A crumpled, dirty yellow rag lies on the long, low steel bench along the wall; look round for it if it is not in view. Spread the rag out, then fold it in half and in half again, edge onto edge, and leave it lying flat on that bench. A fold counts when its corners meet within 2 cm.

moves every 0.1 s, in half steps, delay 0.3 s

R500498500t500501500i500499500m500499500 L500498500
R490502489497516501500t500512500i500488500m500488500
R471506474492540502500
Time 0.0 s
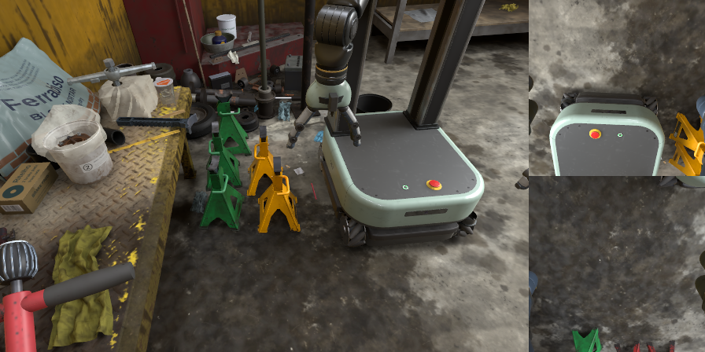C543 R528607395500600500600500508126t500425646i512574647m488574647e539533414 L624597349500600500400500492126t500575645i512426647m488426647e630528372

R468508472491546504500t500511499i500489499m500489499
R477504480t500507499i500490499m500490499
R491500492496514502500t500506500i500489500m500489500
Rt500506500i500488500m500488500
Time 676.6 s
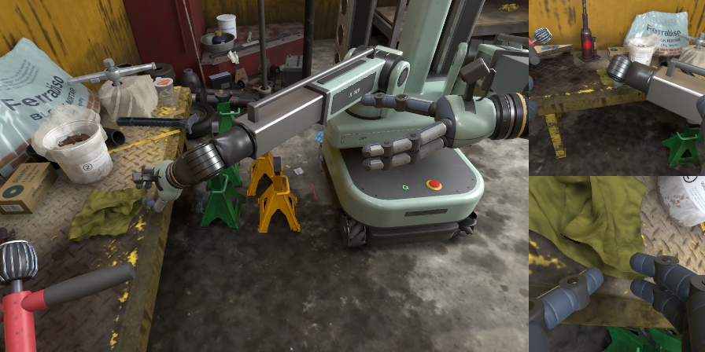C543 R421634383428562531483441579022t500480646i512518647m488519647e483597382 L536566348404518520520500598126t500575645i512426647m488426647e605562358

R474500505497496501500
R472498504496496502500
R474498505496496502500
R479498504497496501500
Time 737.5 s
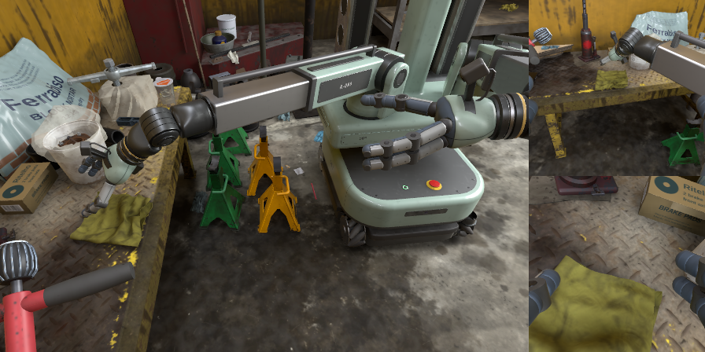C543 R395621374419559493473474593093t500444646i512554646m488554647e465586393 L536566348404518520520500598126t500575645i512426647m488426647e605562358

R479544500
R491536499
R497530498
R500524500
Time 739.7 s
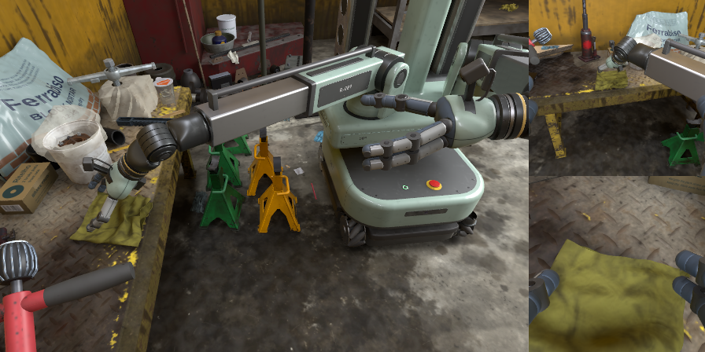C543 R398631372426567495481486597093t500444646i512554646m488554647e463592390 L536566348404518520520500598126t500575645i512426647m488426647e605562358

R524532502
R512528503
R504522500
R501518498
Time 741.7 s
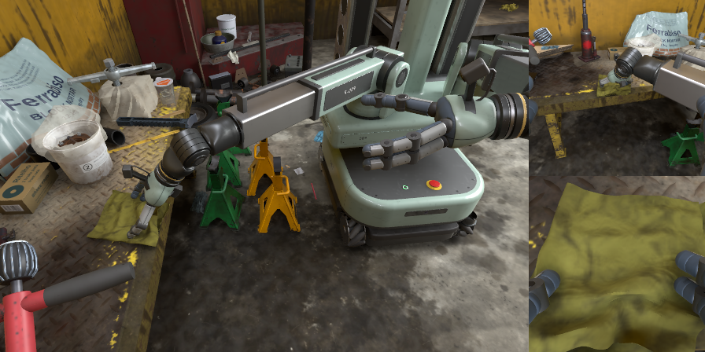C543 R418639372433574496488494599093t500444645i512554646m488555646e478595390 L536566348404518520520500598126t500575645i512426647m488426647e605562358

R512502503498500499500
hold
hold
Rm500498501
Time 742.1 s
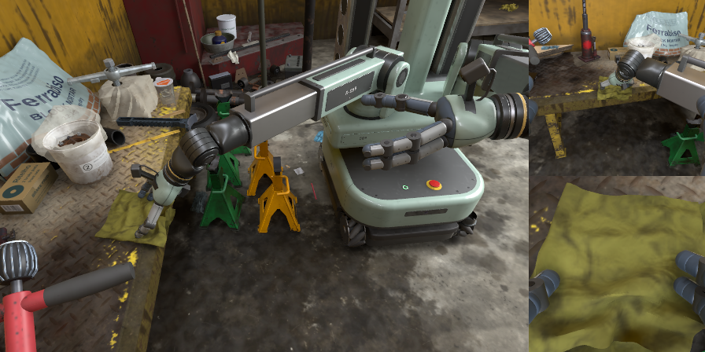C543 R422639372433574496488494599093t500444645i512554646m488555646e482595391 L536566348404518520520500598126t500575645i512426647m488426647e605562358

hold
R501500498t500505500i500495500m500494500
R500484500t500512500i500487500m500488500
R501464498498500499500
R503448499508492502500t500509500i500488500m500488500
R504444500520482505500i500488500m500488500
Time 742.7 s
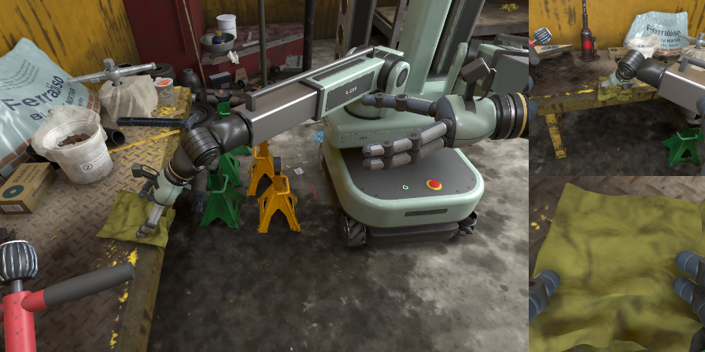C543 R422639372433574496488494599092t500445645i512554646m488554647e482595391 L536566348404518520520500598126t500575645i512426647m488426647e605562358

R510446499530476508500t500504500i500488500m500488500
R514452496534472509500t500505500i500495500m500494500
R519456495534470509500t500511500i500495500m500495500
R521460496534470509500t500504500m500497500
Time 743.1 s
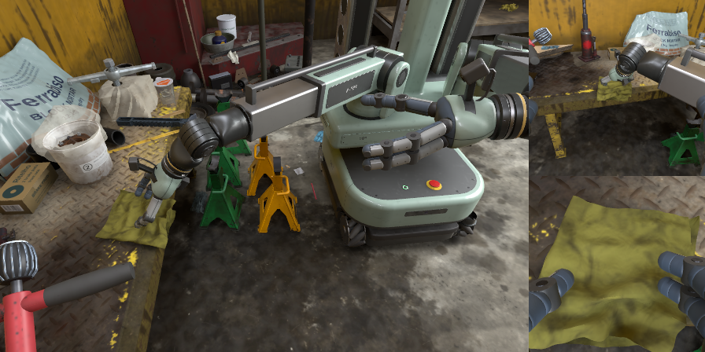C543 R423632372433574497484490598066t500457645i512539646m488540647e483590391 L536566348404518520520500598126t500575645i512426647m488426647e605562358

R524468495536470510500t500514498i500487498m500487498
R524474495537470508500t500502500i500499500m500499500
R524484495537470508500t500511498i500493498m500492498
R524490495537470508500t500499501i500505501m500504501
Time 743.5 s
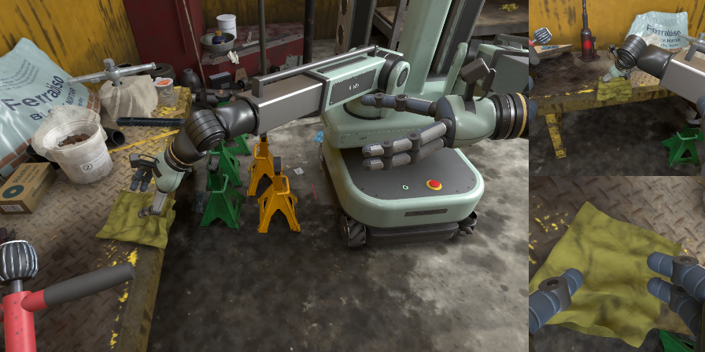C543 R425625372430571499469470590050t500465645i512531647m488532647e486585389 L536566348404518520520500598126t500575645i512426647m488426647e605562358

R525496496536470510500
R528498496534470509500
R530500497534470509500
R530500497534470509500
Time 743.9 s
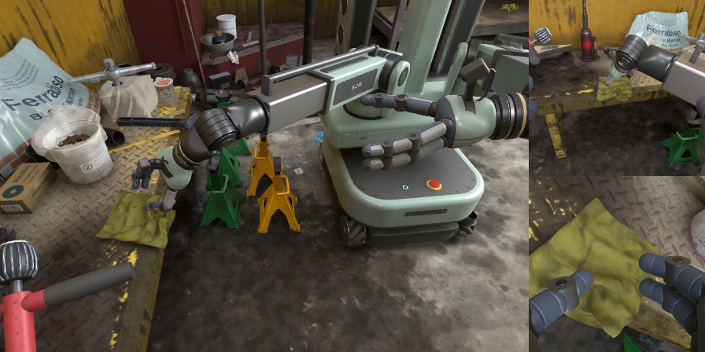C543 R429622371426567502456450575036t500473644i512525645m488526646e491584388 L536566348404518520520500598126t500575645i512426647m488426647e605562358

R531502495536468510500
R530502497537468508500
R530504497537470508500
R529504498536470510500
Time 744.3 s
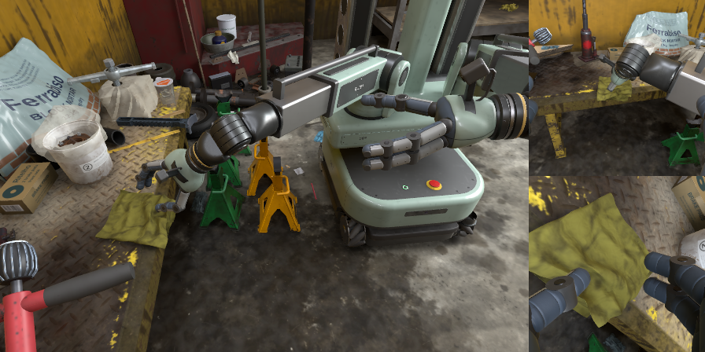C543 R434622370423563502448434554043t500469645i512530647m488530647e498587388 L536566348404518520520500598126t500575645i512426647m488426647e605562358

R527508497534472509500
R524514498533472508500
R520528498526476506500
R517542498523480504500
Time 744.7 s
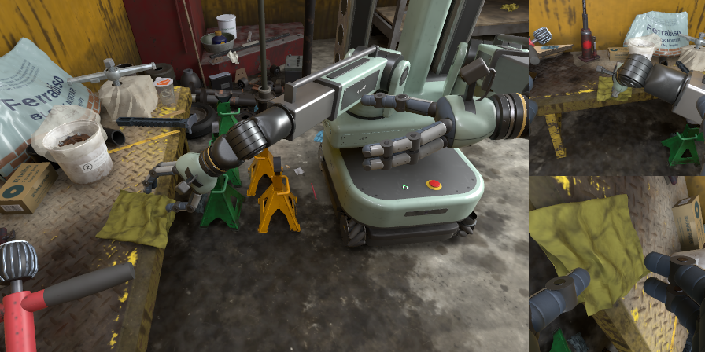C543 R438623370419559500444423529043t500469645i512530647m488530647e504590388 L536566348404518520520500598126t500575645i512426647m488426647e605562358

R513548498519484504500
R510546499514488504500
R505532499
hold
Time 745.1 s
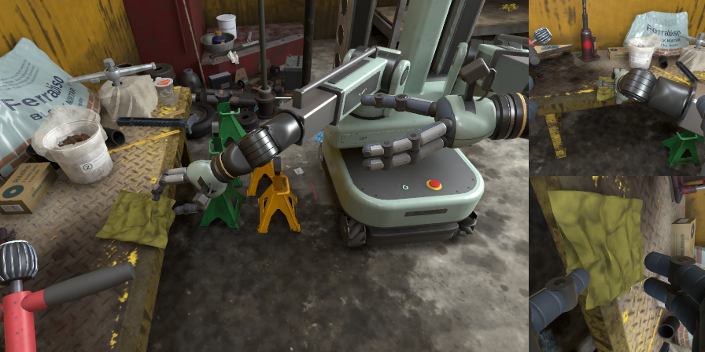C543 R442627369417556498444417507043t500469645i512530647m488530647e508595390 L536566348404518520520500598126t500575645i512426647m488426647e605562358

hold
hold
hold
Rt500490500i500509500m500509500
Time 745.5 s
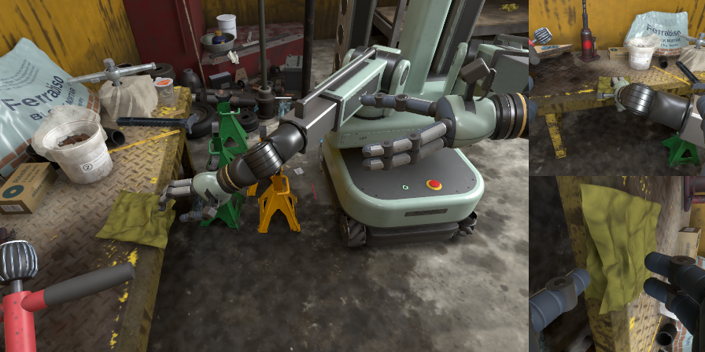C543 R443634369416555497445416499043t500469645i512530647m488530647e510601390 L536566348404518520520500598126t500575645i512426647m488426647e605562358

R500500500
R497512501t500492500
R494526503500502500500
R489534503
R486536504
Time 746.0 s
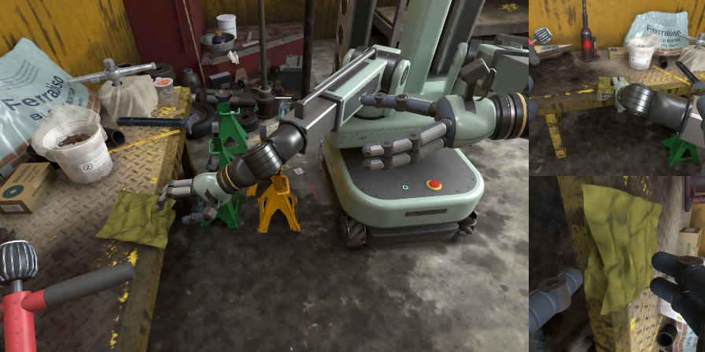C543 R443634369416555497445416499058t500462645i512537647m488537647e509601390 L536566348404518520520500598126t500575645i512426647m488426647e605562358

R480534502500502500500
R477530500
R472522500
R470512499
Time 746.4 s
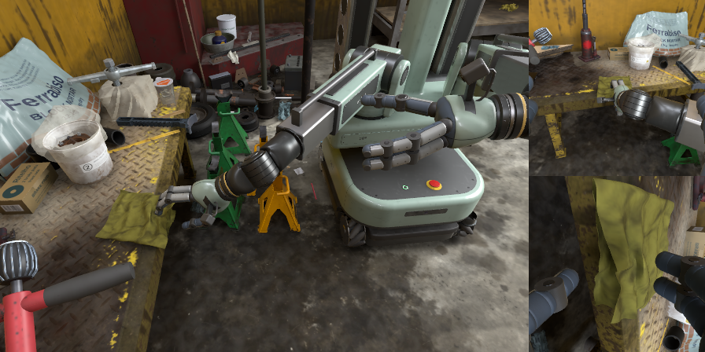C543 R441640369416555498445416500061t500460645i512539647m488538647e508605390 L536566348404518520520500598126t500575645i512426647m488426647e605562358

R468504500
R470500499
R473498498
R478498499
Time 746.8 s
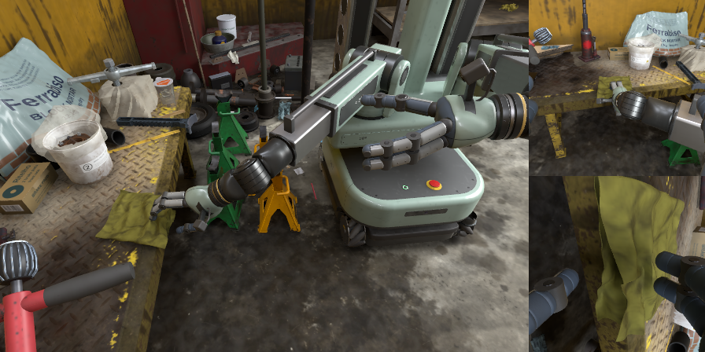C543 R436644369416555499445416500061t500460645i512539647m488538647e504608389 L536566348404518520520500598126t500575645i512426647m488426647e605562358

hold
R493498500
hold
hold
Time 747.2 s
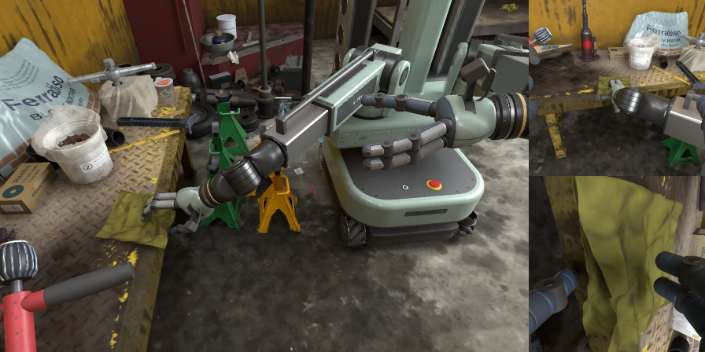C543 R431644369416555499445416500061t500460645i512539647m488538647e500609389 L536566348404518520520500598126t500575645i512426647m488426647e605562358

hold
R502490501t500506500i500494500m500494500
R503484499t500503500i500498500m500498500
R504478500t500512499i500491499m500491499
R504478500t500505500i500495500m500495500
R504476500t500505500i500495500m500495500
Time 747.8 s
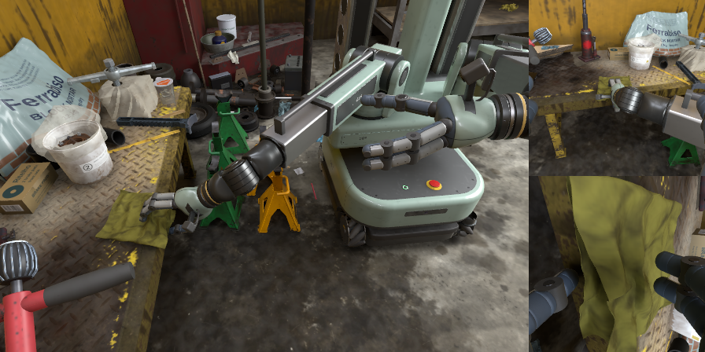C543 R431644369416555499445416500060t500461645i512538647m488538647e499609388 L536566348404518520520500598126t500575645i512426647m488426647e605562358

R504478500t500500501i500499500m500499500
R505478499t500511498i500492499m500492499
R505480499t500502500i500497500m500498500
R504480500t500508498i500494499m500494499
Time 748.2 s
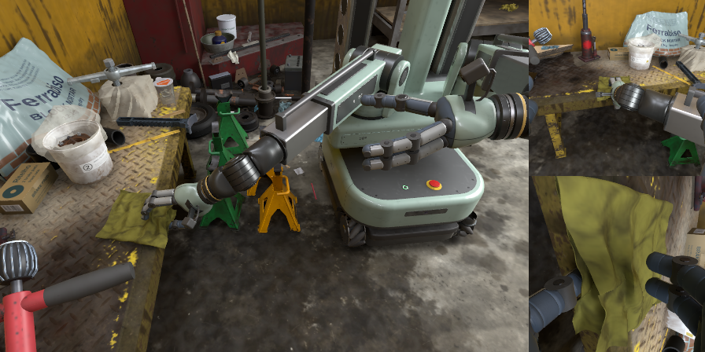C543 R431641369416555499445416500045t500469645i512531646m488531647e499606389 L536566348404518520520500598126t500575645i512426647m488426647e605562358

R503480502t500496501i500501501m500501501
R502484501
hold
Ri500501500m500501500
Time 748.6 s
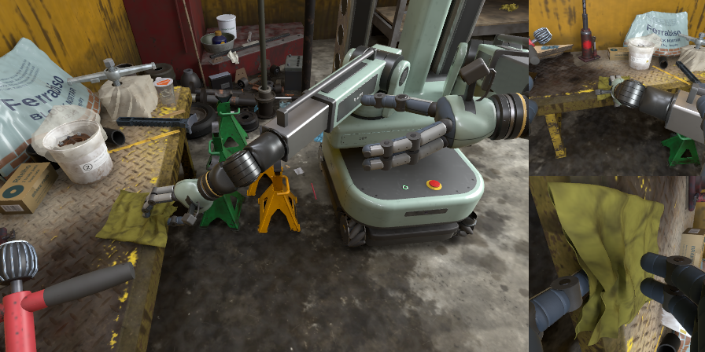C543 R432638369416555499445416500035t500474645i512527646m488527646e500604389 L536566348404518520520500598126t500575645i512426647m488426647e605562358

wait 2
R501494498t500505500i500495500m500494500
R499492497
R498492496t500505500i500495500
R493496496t500503499m500497499
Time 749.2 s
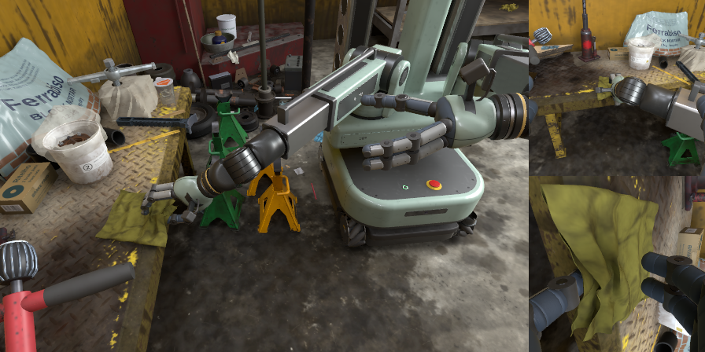C543 R432636369416555499445416500040t500471646i512528647m488528647e500602389 L536566348404518520520500598126t500575645i512426647m488426647e605562358

R489498496t500509497i500493498m500493498
R486500496t500503499i500497499m500497499
Rt500507498i500494498m500494498
Rt500497502i500502501m500503501
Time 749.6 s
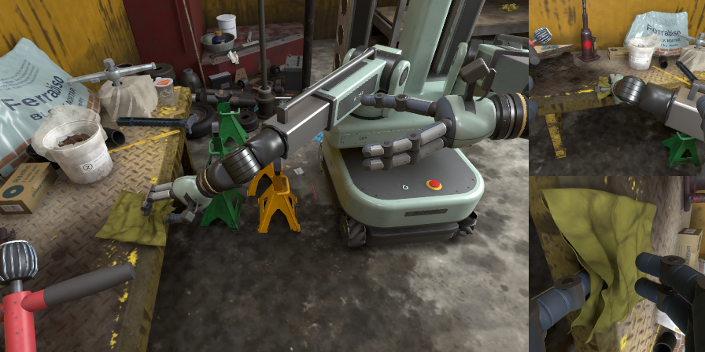C543 R432635369416555499445416500029t500476645i512523647m488522647e500602388 L536566348404518520520500598126t500575645i512426647m488426647e605562358

hold
hold
hold
hold
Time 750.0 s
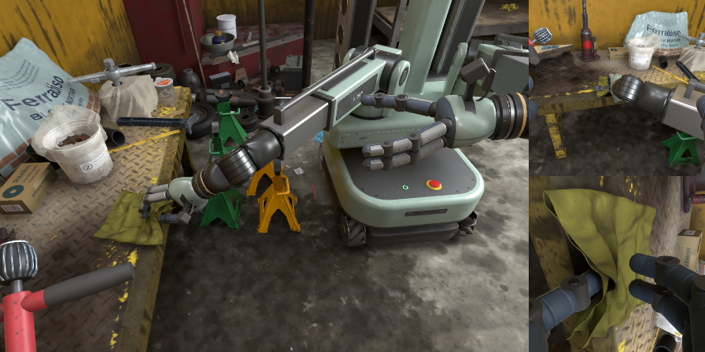C543 R430636368416555499445416500018t500482644i512518645m488517645e498602387 L536566348404518520520500598126t500575645i512426647m488426647e605562358

R498496499502500489500
R497496501501500478500
R493496500501500466500
R493496500500500461500
R493498500500500461500
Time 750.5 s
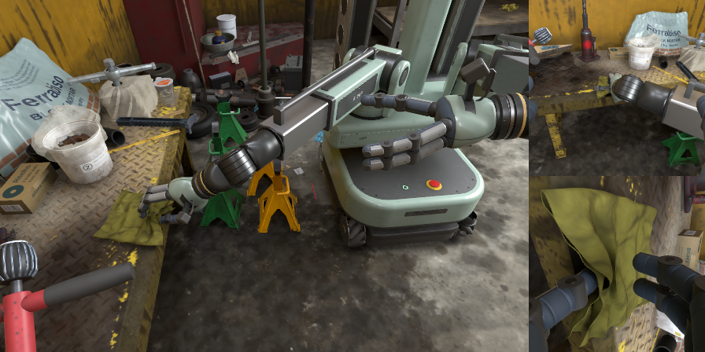C543 R430636368417556499444417500025t500478646i512521646m488521646e497602387 L536566348404518520520500598126t500575645i512426647m488426647e605562358

R494498499501500463500
R497498498501500475500
hold
hold
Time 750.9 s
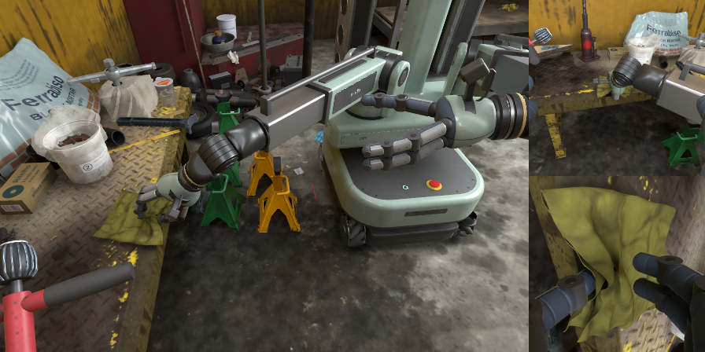C543 R429636368430572499428430499026t500478646i512521646m488521646e489594386 L536566348404518520520500598126t500575645i512426647m488426647e605562358

hold
hold
R503500499t500505500i500495500m500495500
R504500500
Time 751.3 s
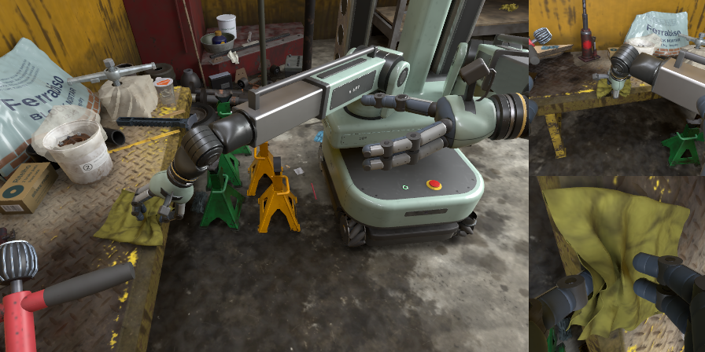C543 R429636368438579499421438499026t500478646i512521646m488521646e484590386 L536566348404518520520500598126t500575645i512426647m488426647e605562358

R507502500t500505500m500495500
R507502500t500505500i500495500m500495500
R507502500t500505500i500495500m500495500
R506502501t500505500i500495500m500495500
R506502501t500505500i500495500m500495500
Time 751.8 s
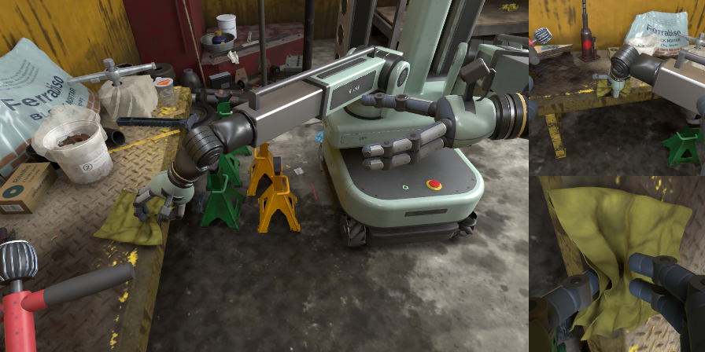C543 R429637368439579499421439499017t500483646i512517646m488517647e485591386 L536566348404518520520500598126t500575645i512426647m488426647e605562358

R506500501t500505500i500495500m500495500
R504500500t500505500i500495500m500495500
R504498500t500505500i500495500m500495500
Rt500505500i500495500m500495500
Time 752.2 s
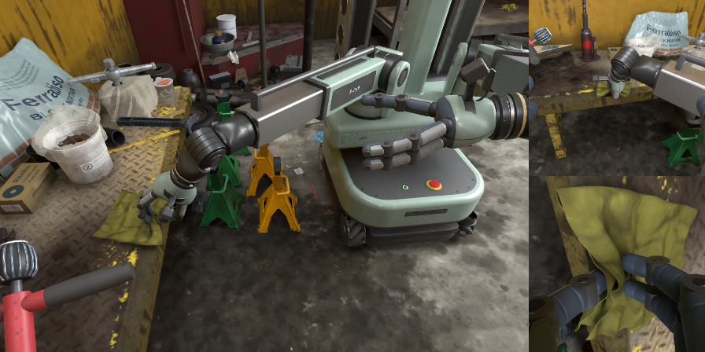C543 R430638368439579499421439499006t500488646i512511647m488511647e486592386 L536566348404518520520500598126t500575645i512426647m488426647e605562358

Rt500506500i500495500m500495500
Ri500494499m500494499
Rt500506497i500495498m500494498
Rt500515492i500488494m500487494
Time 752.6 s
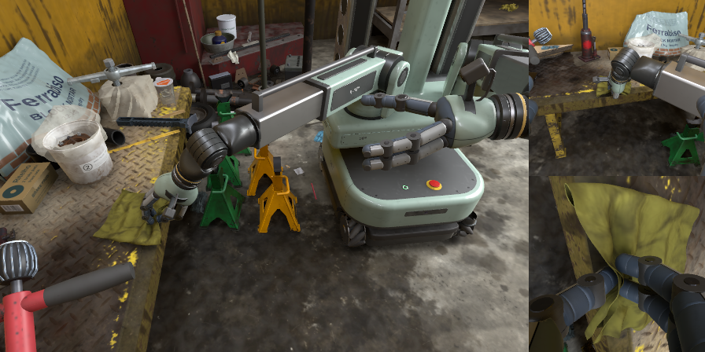C543 R431638368439579499421439499000t500493646i512507647m488507647e486592386 L536566348404518520520500598126t500575645i512426647m488426647e605562358

Rt500523487i500482491m500481491
Rt500525485i500481490m500480489
Rt500525486m500480490
hold
R502492501
R503486499
R503480499
R503474499
R502470501
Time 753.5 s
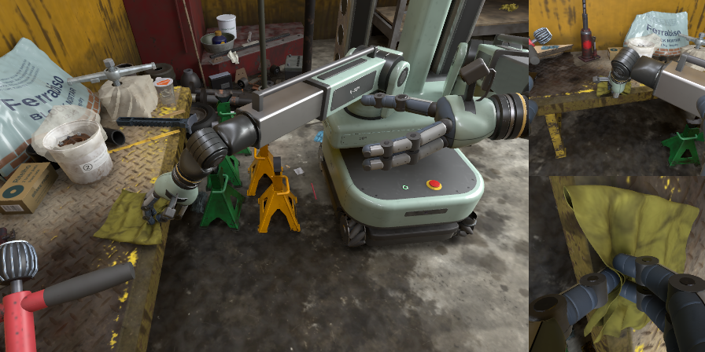C543 R431638368439579500421439499000t500494647i512505647m488506648e486592386 L536566348404518520520500598126t500575645i512426647m488426647e605562358

R500466500
R497474501
hold
R500492500
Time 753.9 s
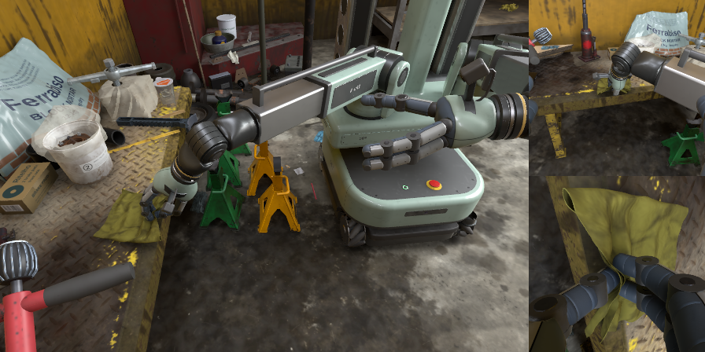C543 R431634368439579499421439499000t500494647i512505647m488506648e486589386 L536566348404518520520500598126t500575645i512426647m488426647e605562358

hold
hold
hold
hold
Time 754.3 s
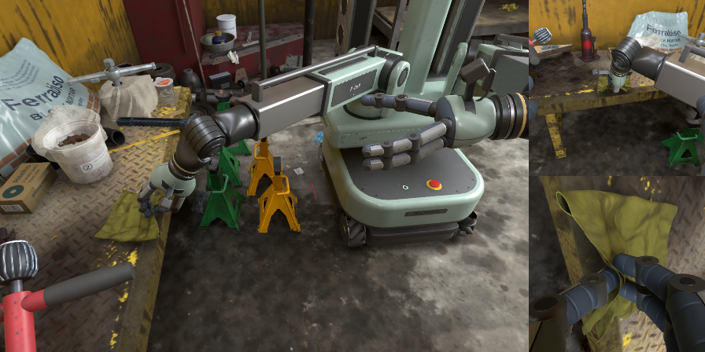C543 R431631368439579500421439499000t500494647i512505647m488506648e486586386 L536566348404518520520500598126t500575645i512426647m488426647e605562358

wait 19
R495480504498498496500
R488462509498494492500
R482444515499492490500
R480436518500492488500
R478434522498492487500
R477432524496494486500
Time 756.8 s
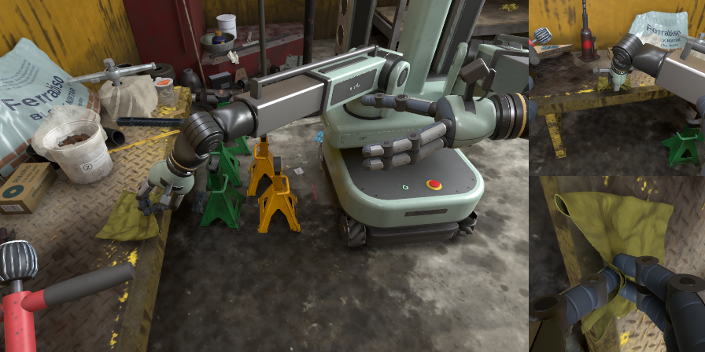C543 R430629369440580498420440499000t500494647i512505647m488506648e485584387 L536566348404518520520500598126t500575645i512426647m488426647e605562358

R477434528495494485500
R476436533495494485500
R476438537492494486500
R476440537492494486500
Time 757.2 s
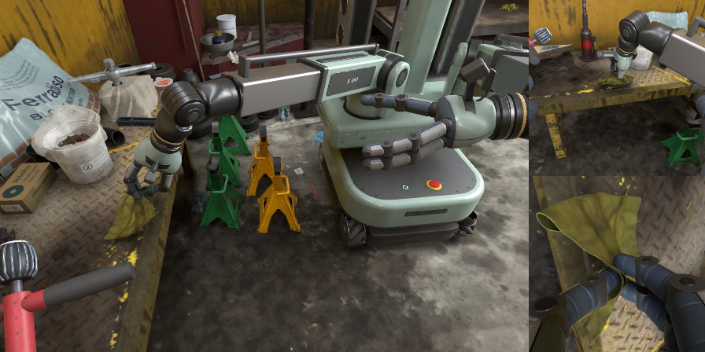C543 R426619372446584495416446496000t500494647i512505647m488506648e478573391 L536566348404518520520500598126t500575645i512426647m488426647e605562358

R477440540492494486500
R479442541493494484500
R483448541495494485500
R485456538494494487500
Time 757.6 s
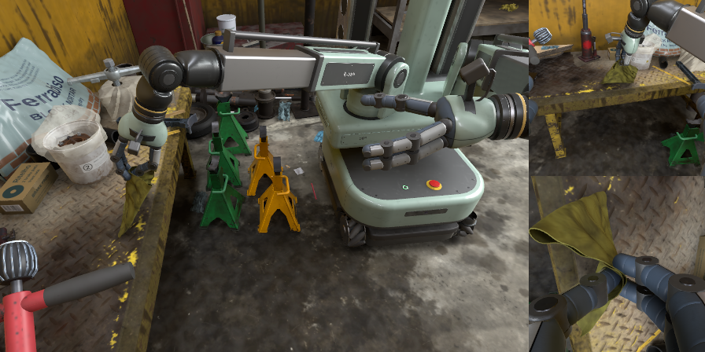C543 R422609377454588490412453495000t500494647i512505647m488506648e470562398 L536566348404518520520500598126t500575645i512426647m488426647e605562358

R489464531494494490500
R492472525495496493500
R495480516
R498488508499498497500
